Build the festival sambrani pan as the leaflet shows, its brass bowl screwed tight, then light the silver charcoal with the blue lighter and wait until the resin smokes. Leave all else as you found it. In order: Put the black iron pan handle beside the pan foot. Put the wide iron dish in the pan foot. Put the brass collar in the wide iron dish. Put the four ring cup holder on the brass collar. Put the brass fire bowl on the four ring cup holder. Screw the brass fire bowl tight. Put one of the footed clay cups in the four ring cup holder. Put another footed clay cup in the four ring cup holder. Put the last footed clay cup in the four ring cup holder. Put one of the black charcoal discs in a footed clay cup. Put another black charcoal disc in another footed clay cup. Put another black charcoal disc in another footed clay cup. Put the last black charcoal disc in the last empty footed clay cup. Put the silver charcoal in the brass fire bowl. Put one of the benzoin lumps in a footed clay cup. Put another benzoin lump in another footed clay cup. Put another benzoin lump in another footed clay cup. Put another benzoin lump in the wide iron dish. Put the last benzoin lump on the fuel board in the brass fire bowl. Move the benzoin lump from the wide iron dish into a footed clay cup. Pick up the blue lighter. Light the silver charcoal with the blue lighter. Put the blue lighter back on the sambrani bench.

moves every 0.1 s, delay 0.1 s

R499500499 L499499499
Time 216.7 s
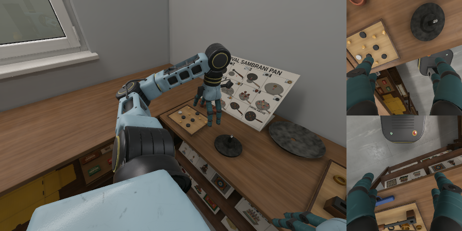C541 R569597254500600500468500595112t519434631i519566631m481566631r481434631e587573186 L533590358499600501531501405112t519566631i519434631m481434631r481566631e464567348 E572541

E491501
E469502
E437504
E404506
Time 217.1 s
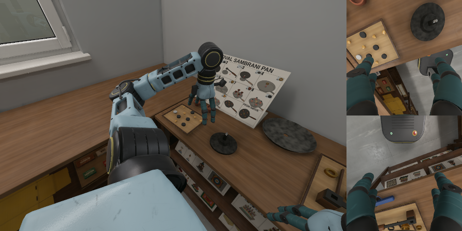C541 R568597257500600500464500593112t519434631i519566631m481566631r481434631e589573189 L527590359499600501535501406112t519566631i519434631m481434631r481566631e459567347 E568541

E378508
E363509
E362509
E374508
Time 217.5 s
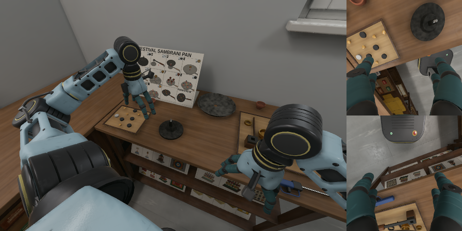C543 R547597286500600500425500566112t519434631i519566631m481566631r481434631e597573236 L464590359499600500574501433112t519566631i519434631m481434631r481566631e409567316 E533544

R501499499 E399507
E433504
hold
hold
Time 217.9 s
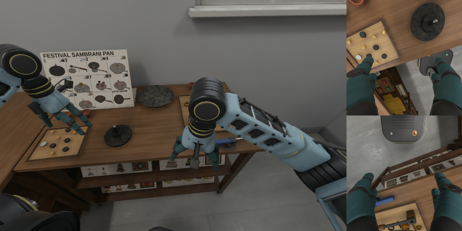C545 R514595304500600500403500525112t519434631i519566631m481566631r481434631e582571282 L407588331499600500597501474112t519566631i519434631m481434631r481566631e378565268 E514545

hold
hold
hold
hold
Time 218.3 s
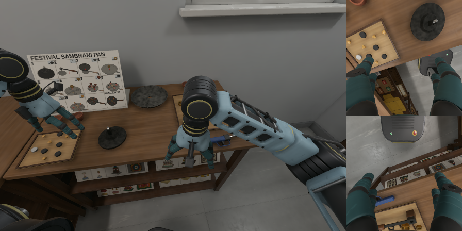C545 R508598304500600500402500521112t519434631i519566631m481566631r481434631e576574284 L400591327499600500597501478112t519566631i519434631m481434631r481566631e372568263 E512545

hold
B503501505
B512505518
B524510535
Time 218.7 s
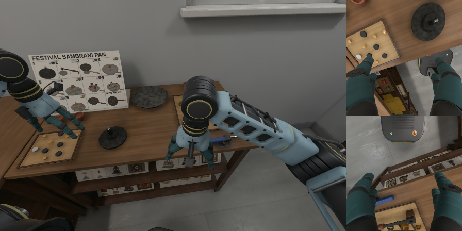C545 R506597306500600501402500520112t519434631i519566631m481566631r481434631e574574288 L397590326499600500598501479112t519566631i519434631m481434631r481566631e371568263 E512545

R499501502 B534515549
B541519560
B545521565
B544521565
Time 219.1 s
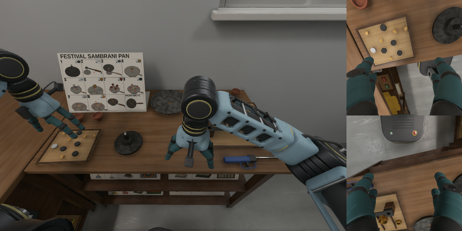C546 R510600307500600500402500517112t519434631i519566631m481566631r481434631e580576286 L401593326499600500598501482112t519566631i519434631m481434631r481566631e378570261 E512545

B540519560
B534515550
B524510536
B513505519
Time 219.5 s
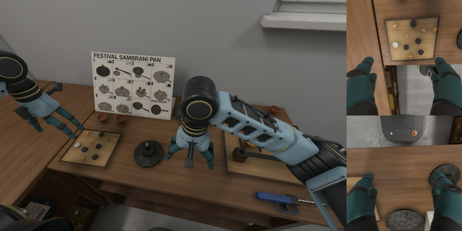C546 R508597305500600500401500516112t519434631i519566631m481566631r481434631e577573289 L399590322499600500599501483112t519566631i519434631m481434631r481566631e376567255 E512545

hold
hold
hold
hold
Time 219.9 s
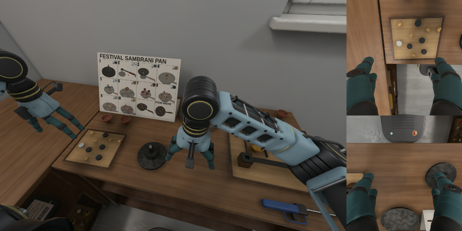C545 R513596303500600500402500520112t519434631i519566631m481566631r481434631e582572285 L405589324499600500598501479112t519566631i519434631m481434631r481566631e379567260 E512545

R501500501t500501500i500499500m500499500r500501500
R506500500500497500500t500512500i500488500m500488500r500512500
R513500499500494500500e513494497
R522500499500489500500t500511500i500489500m500489500r500511500e524488494
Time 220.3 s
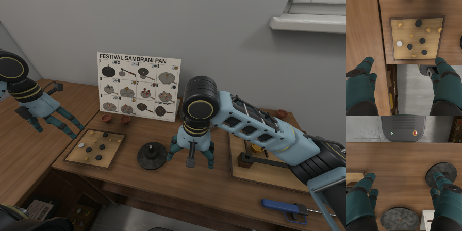C545 R514596303500600500402500518103t519441632i519560632m481560632r481440632e582572285 L405589325499600500598501479112t519566631i519434631m481434631r481566631e379566260 E512545

R530500501500484500500t500511499i500490499m500490499r500510499e533483490
R536500502500481500500t500511500i500489500m500489500r500511500e538478486
R540500502500479500500t500511500i500489500m500489500r500511500e541474482
R541500501500479500500t500512500i500489500m500489500r500511500e541472479
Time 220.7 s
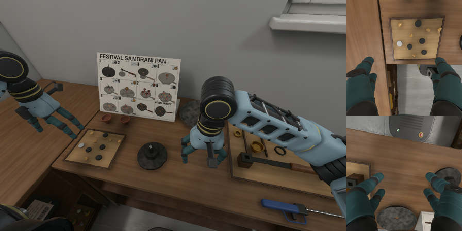C545 R523597304500600500400500500076t519455631i519547631m481547631r481453631e591568282 L405589325499600500598501479112t519566631i519434631m481434631r481566631e379566260 E512545

R542500501500478500500t500511500i500489500m500489500r500511500e538471477
R542500501500478500500t500505500i500490500m500490500r500510500e535475475
R542499502500478500500t500504500i500495500m500495500r500505500e531484474
R541500502499478500500t500501500i500499500m500499500r500501500
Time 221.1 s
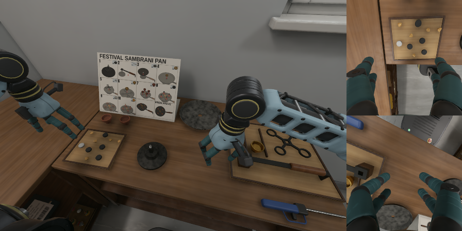C545 R538597305499600501404500472053t519466631i519535631m481535631r481465631e607557273 L405589325499600500598501479112t519566631i519434631m481434631r481566631e379567260 E512545

R541500502499478500500t500507499i500493499m500493499r500507499
R541501501500478499500t500501500i500499500m500499500r500501500
R542501501500478499500t500504499i500492499m500492499r500508499
R542501501500478499500t500498500i500501500m500501500r500499500
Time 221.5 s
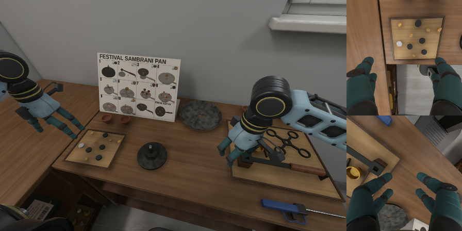C545 R550597306499600500412499452046t519469631i519532631m481532631r481468631e613557266 L405590325499600500598501479112t519566631i519434631m481434631r481566631e379567260 E512545

R542501501500478500500
R542501501500478500500
R542501501500478500500
R542501501500478499500
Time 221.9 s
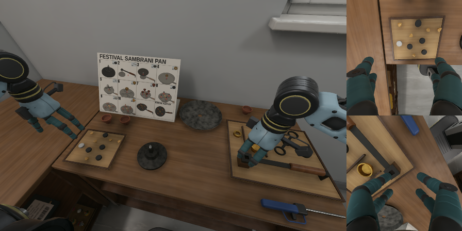C545 R564598306499600499427499431047t519468631i519532631m481532631r481468631e620558257 L405590325499600500598501479112t519566631i519434631m481434631r481566631e379567260 E512545

R542501501501478499500
R542501501501478499500
R542501502500478500500
R542501502500478500500
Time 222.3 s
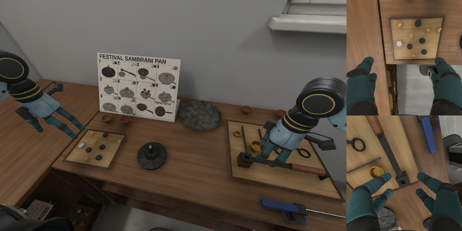C545 R579598307499600500449499414048t519468631i519532631m481532631r481468631e625558247 L405590325499600500598501479112t519566631i519434631m481434631r481566631e379567260 E512545

R541501502500478499500
R536502501501479499500
R530504500500482499500
R521511500500486499500
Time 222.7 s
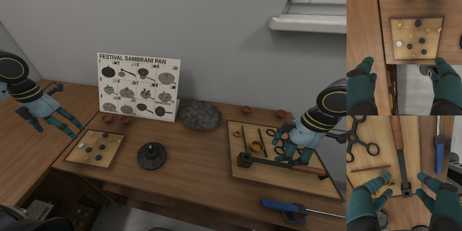C545 R592599308499600500471499404048t519468631i519532631m481532631r481468631e626557241 L405590325499600500598501479112t519566631i519434631m481434631r481566631e378567260 E512545

R513518500500491500500
R507520500500495500500
R503516499501497500500
R501510499
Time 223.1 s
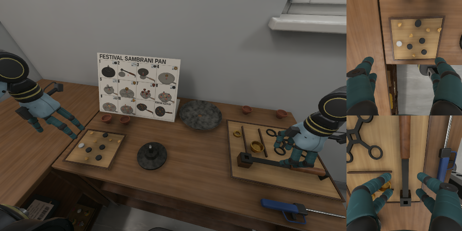C545 R595604308499600499479499402048t519468631i519532631m481532631r481468631e627558240 L405590325499600500598501479112t519566631i519434631m481434631r481566631e378567260 E512545

hold
hold
hold
hold
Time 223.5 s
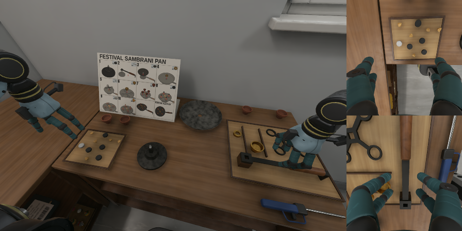C545 R595606308499600500480500402048t519468631i519532631m481532631r481468631e627559239 L405590325499600500598501479112t519566631i519434631m481434631r481566631e379567260 E512545

R499503498
R499507498
R499514498
R499519498
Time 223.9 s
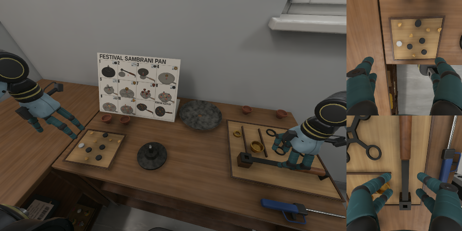C545 R595607308499600500480500402048t519468631i519532631m481532631r481468631e627559239 L405590325499600500598501479112t519566631i519434631m481434631r481566631e379567260 E512545

R499521498
R499521497
R499519498500501499500e500501500
R499516498
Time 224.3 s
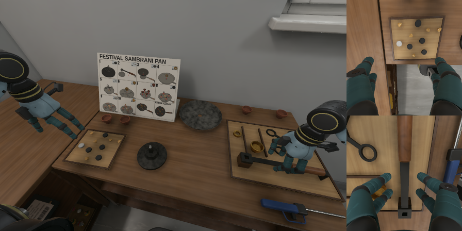C545 R594615307500600500480500402048t519468631i519532631m481532631r481468631e627561238 L405590325499600500598501479112t519566631i519434631m481434631r481566631e379567260 E512545

R499512498
R500508499
R500504499
R500502499
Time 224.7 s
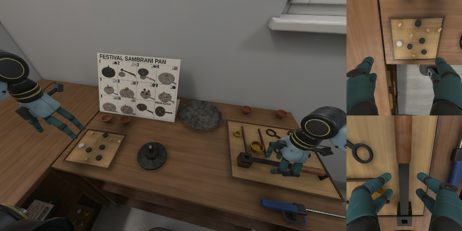C545 R594619307500600499479500402048t519468631i519532631m481532631r481468631e627561239 L405590325499600500598501479112t519566631i519434631m481434631r481566631e379567260 E512545

hold
hold
hold
hold
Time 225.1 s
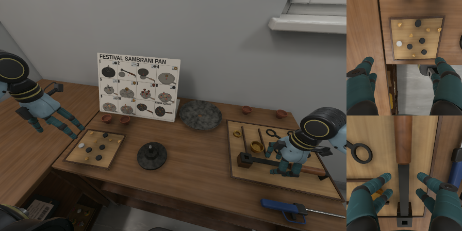C545 R594619307500600500479500402048t519468631i519532631m481532631r481468631e627561239 L405590325499600500598501479112t519566631i519434631m481434631r481566631e379567260 E512545

hold
R500499498
hold
hold
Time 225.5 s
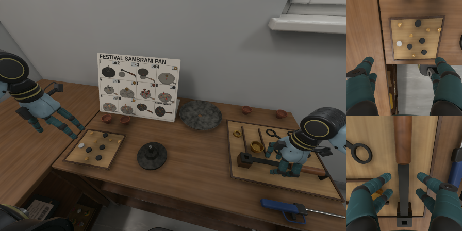C545 R594619307500600500479500402048t519468631i519532631m481532631r481468631e627561239 L405590325499600500598501479112t519566631i519434631m481434631r481566631e379567260 E512545

hold
R501500500t500505500i500495500m500495500r500505500
R501500502500499501500
Ri500495500m500495500r500505500
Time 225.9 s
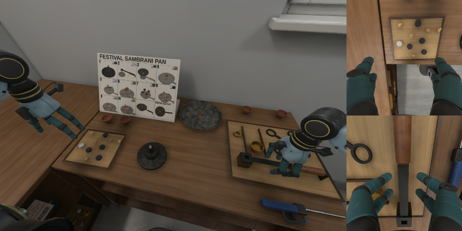C545 R594619307500600500479500402044t519470631i519530631m481530631r481470631e627561238 L405590325499600500598501479112t519566631i519434631m481434631r481566631e379567260 E512545

Rt500505500i500495500m500495500r500505500
Ri500495500m500495500r500505500
R500500499t500504500i500495500m500495500r500505500
Rt500504500i500495500m500495500r500505500
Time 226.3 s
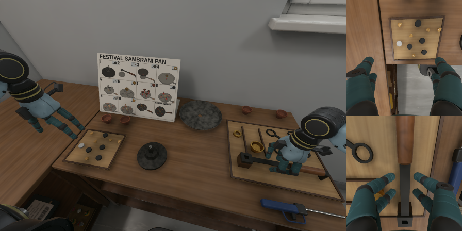C545 R594619308499600499480499402031t519476631i519524631m481524631r481476631e627561239 L405590325499600500598501479112t519566631i519434631m481434631r481566631e379567260 E512545

Rt500504500i500495500m500495500r500505500
Rt500504500i500495500m500495500r500505500
Rt500504500i500495500m500495500r500505500
Rt500504500i500495500m500495500r500505500
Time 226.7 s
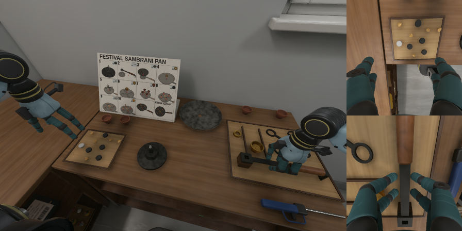C545 R594619308499600499480499402021t519481631i519518631m481518631r481482631e627561239 L405590325499600500598501479112t519566631i519434631m481434631r481566631e379567260 E512545

Rt500504500i500495500m500495500r500505500
Rt500504500i500499500m500495500r500505500
Rt500504500i500501500m500499500r500501500
Rt500504499i500491497m500491497r500509497
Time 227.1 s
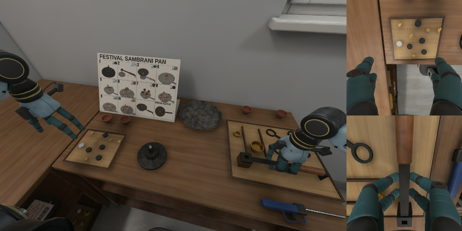C545 R594619308499600499480499402016t519485631i519517632m481516632r481485632e627561239 L405590325499600500598501479112t519566631i519434631m481434631r481566631e379567260 E512545

Rt500514493i500473487m500475487r500524487
R500498499t500523486i500461475m500462475r500537476
R500496499t500524485i500464474m500465474r500536474
R500493499t500519489i500472479m500470478
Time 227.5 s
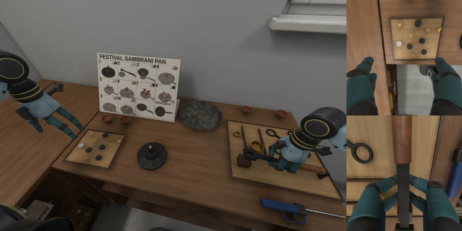C545 R594619308499600499480499402000t519493627i519503626m481505627r481495627e627561239 L405590325499600500598501479112t519566631i519434631m481434631r481566631e378567260 E512545

R500490499r500531477
R500488499
R500487499
R500487499t500491504i500509505m500503504r500497504
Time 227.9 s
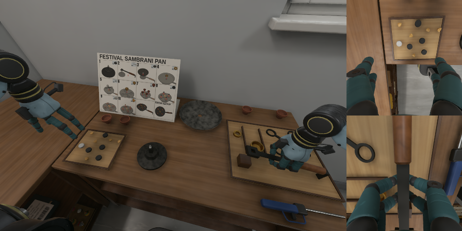C545 R594616308499600500480499402000t519493627i519503626m481505627r481495627e627561239 L405590325499600500598501479112t519566631i519434631m481434631r481566631e378567260 E512545

R500488499
R500491499i500509504m500501503r500499503
R500494499m500497501r500498501
R500496499t500510496i500485493m500487493r500515492
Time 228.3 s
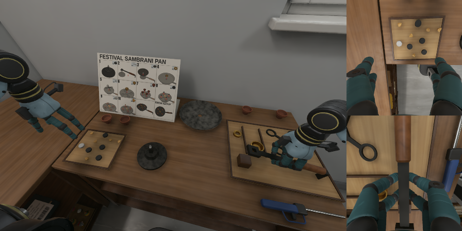C545 R594613308499600499480499402011t519485631i519512631m481507631r481492632e627560239 L405590325499600500598501479112t519566631i519434631m481434631r481566631e379567260 E512545

Rt500520490i500469482m500472481r500529481
Rt500527485i500460471m500464470r500538470
Rt500521488i500469477m500466472
Ri500470476
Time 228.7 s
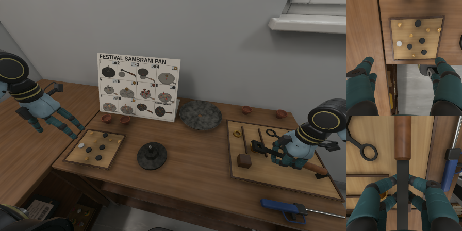C545 R594612308499600499480499402000t519492628i519502627m481504629r481494630e627560239 L405590325499600500598501479112t519566631i519434631m481434631r481566631e378567260 E512545

Ri500470477r500536471
Rm500466472
R500500500
R500503500t500520488i500470476
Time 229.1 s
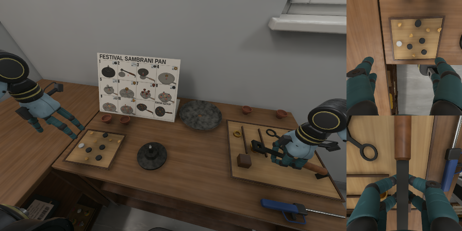C545 R594612308499600499480499402000t519492628i519502627m481504629r481494630e627560239 L405590325499600500598501479112t519566631i519434631m481434631r481566631e378567260 E512545

R500506499
R500509499
R500511499
R500512499
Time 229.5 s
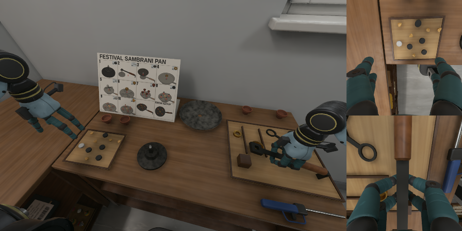C545 R594615308499600499480499402000t519493628i519502627m481504629r481494630e627560239 L405590325499600500598501479112t519566631i519434631m481434631r481566631e378567260 E512545

R500512498
R500512499
R501511499
R501511499
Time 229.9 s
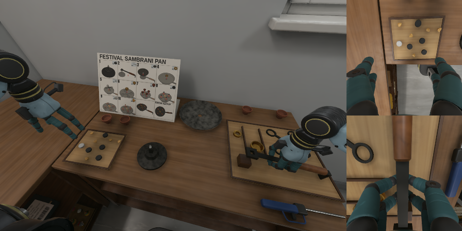C545 R594619308499600499480499402000t519493628i519502627m481504629r481494630e627561239 L405590325499600500598501479112t519566631i519434631m481434631r481566631e378567260 E512545

R500510499
R500508499
R500505499
R500503499
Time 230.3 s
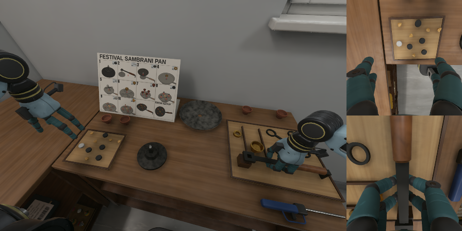C545 R594622308499600499480499402000t519493628i519502627m481504629r481494630e626562239 L405590325499600500598501479112t519566631i519434631m481434631r481566631e378567260 E512545

R500502499
hold
hold
hold
